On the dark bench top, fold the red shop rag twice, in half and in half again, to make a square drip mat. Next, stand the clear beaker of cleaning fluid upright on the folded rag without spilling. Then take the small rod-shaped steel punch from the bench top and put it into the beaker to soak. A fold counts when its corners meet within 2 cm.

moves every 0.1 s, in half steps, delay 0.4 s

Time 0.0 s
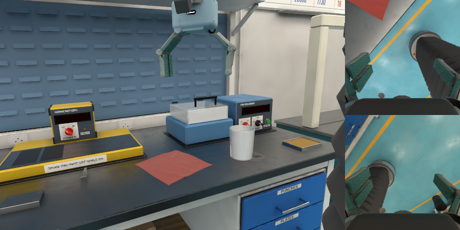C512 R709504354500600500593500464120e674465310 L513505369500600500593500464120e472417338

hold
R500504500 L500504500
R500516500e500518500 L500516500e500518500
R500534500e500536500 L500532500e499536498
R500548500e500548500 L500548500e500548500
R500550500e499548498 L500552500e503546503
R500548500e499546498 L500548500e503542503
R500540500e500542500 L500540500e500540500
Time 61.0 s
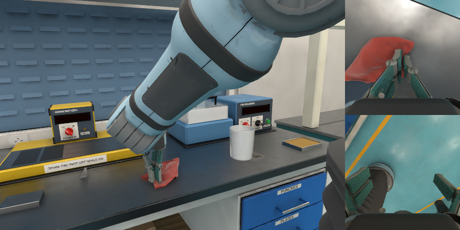C512 R709538354500600500593500464120e674500310 L483580403502600502425503434002e485522342

R500460500e500458500 L500460500e502458501
R500460500e500458500 L500460500e502458501
R500468500e499462498 L500468500e504462501
R502482499e499476498 L500482500e506472500
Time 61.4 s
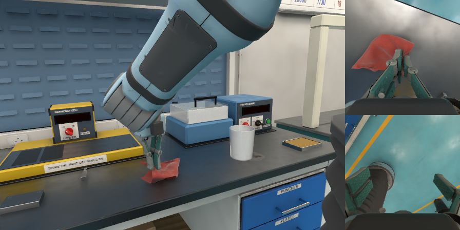C512 R709527354500600500593500464120e674489310 L483569403502600502425503434002e485512342

hold
R500500500
hold
hold
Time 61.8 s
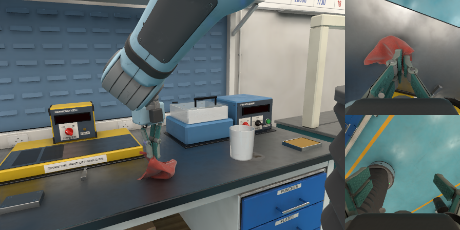C512 R709518355500600500593500464120e674480310 L483560404503600502425503434002e485503342

hold
hold
L509470510504486501500
L516442520507472504500
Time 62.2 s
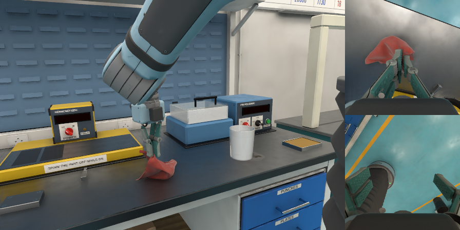C512 R709518355500600500593500464120e674479310 L483560404502600502425503434002e486502342

L517436524509468504500
L517440522508468500500
L516444520508466500500
L516450519510466499500
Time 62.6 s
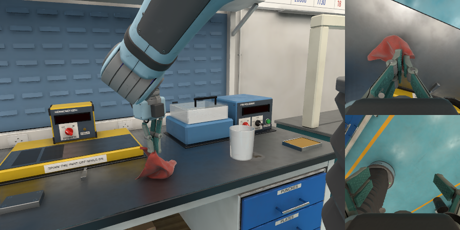C512 R709518355500600500593500464120e674479310 L484556405501600505430504429002e485502342

L515458517512468497500
L514462515512468497500
L515464510512468497500
L515466510511468495500
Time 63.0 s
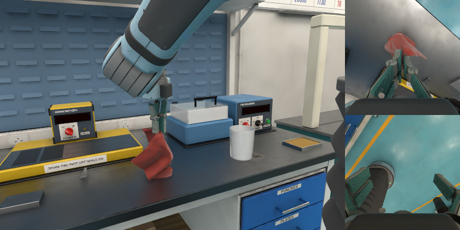C512 R709518355500600500593500464120e674479310 L488543410498599512449509414002e485499344

L513468511509468495500
L511468509509468495500
L513470509509468495500
L513470509509466495500
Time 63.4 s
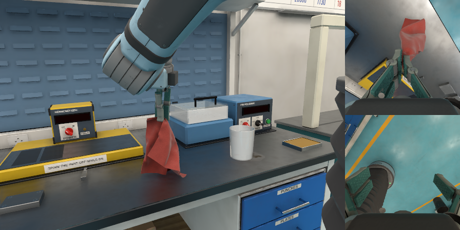C512 R709518355500600500593500464120e674479310 L491535413496598520471518406002e485498345

L513472509507466496500
L513476509507468496500
L511476509507468496500
L510476507505468495500
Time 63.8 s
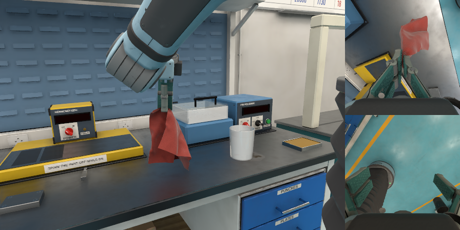C512 R709518355500600500593500464120e674479310 L494528415493596526496525403002e486497347

L510476507505466495500
L512478507505468495500
L507486504503482497500
L502496501
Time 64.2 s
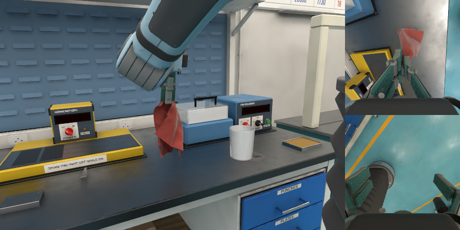C512 R709518355500600500593500464120e674479310 L497522417490595529521530407002e490497349

L500500500500498500500
hold
hold
hold
